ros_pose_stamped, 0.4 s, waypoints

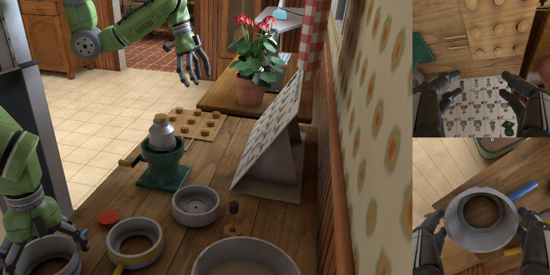R 443 -341 39, 0 0 -100, 36 93 0, 126, tips 19 -72 146, 18 72 147, -18 72 146, -18 -72 146. L 438 341 206, 34 0 -94, 0 100 0, 69, tips 19 43 146, 18 -43 146, -18 -43 146, -18 42 146. Base. Camera 924 -623 574, -37 79 -48, 90 43 1
right_pose: {position: {x: 0.4429, y: -0.3414, z: 0.0388}, orientation: {x: -0.186, y: -0.983, z: -0.001, w: 0.000}}
right_gripper: {position: 0.1261}
right_thumb: {thumb_x: 0.0187, thumb_y: -0.0718, thumb_z: 0.1463}
right_index: {index_x: 0.0184, index_y: 0.0720, index_z: 0.1469}
right_middle: {middle_x: -0.0184, middle_y: 0.0721, middle_z: 0.1465}
right_ring: {ring_x: -0.0184, ring_y: -0.0720, ring_z: 0.1463}
left_pose: {position: {x: 0.4375, y: 0.3412, z: 0.2060}, orientation: {x: 0.002, y: 0.985, z: 0.000, w: 0.172}}
left_gripper: {position: 0.0694}
left_thumb: {thumb_x: 0.0186, thumb_y: 0.0426, thumb_z: 0.1461}
left_index: {index_x: 0.0184, index_y: -0.0428, index_z: 0.1463}
left_middle: {middle_x: -0.0184, middle_y: -0.0428, middle_z: 0.1463}
left_ring: {ring_x: -0.0184, ring_y: 0.0424, ring_z: 0.1463}
base: {forward: 0.0000, left: 0.0000, turn_left: 0.000}

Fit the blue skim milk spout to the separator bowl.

right_pose: {position: {x: 0.4430, y: -0.3416, z: 0.0386}, orientation: {x: -0.187, y: -0.982, z: -0.001, w: -0.001}}
right_gripper: {position: 0.1038}
right_thumb: {thumb_x: 0.0187, thumb_y: -0.0583, thumb_z: 0.1484}
right_index: {index_x: 0.0184, index_y: 0.0541, index_z: 0.1495}
right_middle: {middle_x: -0.0184, middle_y: 0.0535, middle_z: 0.1496}
right_ring: {ring_x: -0.0184, ring_y: -0.0533, ring_z: 0.1495}
left_pose: {position: {x: 0.4379, y: 0.3418, z: 0.2057}, orientation: {x: 0.002, y: 0.985, z: 0.000, w: 0.172}}
left_thumb: {thumb_x: 0.0186, thumb_y: 0.0428, thumb_z: 0.1461}
left_index: {index_x: 0.0184, index_y: -0.0434, index_z: 0.1463}
left_middle: {middle_x: -0.0184, middle_y: -0.0431, middle_z: 0.1463}
left_ring: {ring_x: -0.0184, ring_y: 0.0427, ring_z: 0.1463}
base: {forward: 0.0000, left: 0.0003, turn_left: 0.000}
